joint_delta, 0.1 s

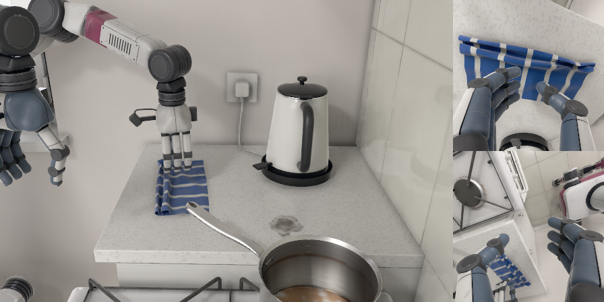R joints 159 38 62 107 129 87 73, 508 -174 1083, 0 0 -100, -96 27 -1, 60, tips 0 -40 145, 23 38 147, 0 38 147, -23 38 147. L joints 144 0 30 60 -26 -71 -48, 703 99 973, 0 0 -100, -26 97 0, 24, tips 0 22 145, 23 -20 147, 0 -20 147, -23 -20 146. Torso joints 120. Camera 843 -807 1416, -2 91 -41, 100 2 0

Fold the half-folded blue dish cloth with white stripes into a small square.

R500500500500500500500501t500501500i500500500m500500500r500499500 L485494517476488484431501t500500500i500500500m500500500r500500500
